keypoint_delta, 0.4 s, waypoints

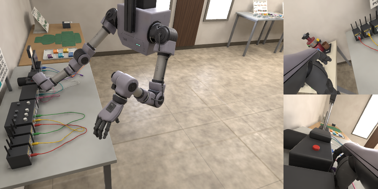R -722 862 1276, -31 93 18, -3 -20 98, 0, tips 13 36 109, 22 54 109, 5 45 62, -12 43 55, -28 40 50. L -116 635 641, 0 100 0, 71 0 71, 96, tips 15 12 123, 26 -106 124, 5 -106 125, -16 -106 122, -40 -102 103. Base. Camera 897, 4 57 82, 100 -6 0

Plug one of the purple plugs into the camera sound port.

R502497501498500499498501499t509518489i499484487m500500500r500500501l500500500 L498499499499501500499500500t500500500i500500500m500500500l500500500 B500500500
